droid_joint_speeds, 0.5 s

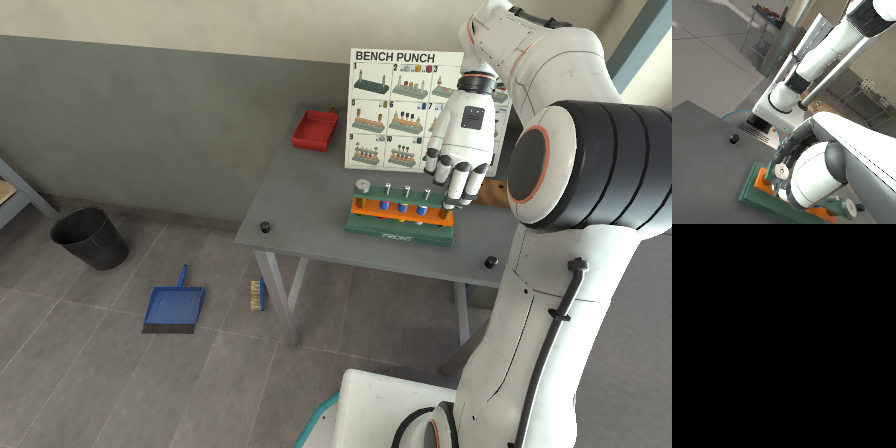R joints -2 24 77 -60 154 123, 516 14 129, 0 0 -100, -100 10 0, 23, tips 19 43 176, 35 85 178, 8 90 178, -15 61 79, -31 60 72. Torso joints 376. Base. Camera 16 170 597, 62 12 -78, 19 -98 0

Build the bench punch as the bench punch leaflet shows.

[0.00, 0.00, 0.00, 0.00, 0.00, 0.00, 0.72, 0.002, -0.013, 0.000, -0.001, 0.025, 0.000, 0.000, 0.011, 0.001, 0.001, -0.005, 0.011, -0.001, -0.002, 0.009, 0.000, 0.000, 0.000, 0.000]
